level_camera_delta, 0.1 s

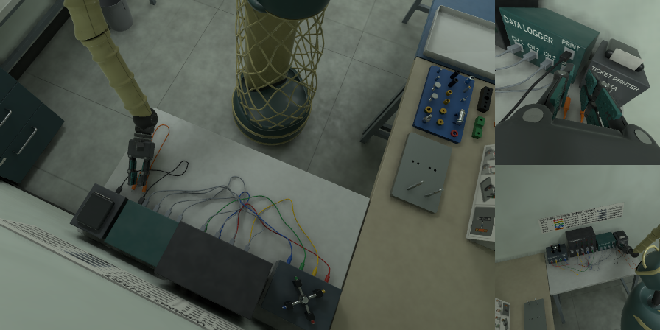R -383 1084 309, -13 34 -93, -99 0 14, 23. Base. Camera 1175, 2 95 32, 100 -2 0

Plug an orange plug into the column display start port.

R500513500500500500500 B500500500
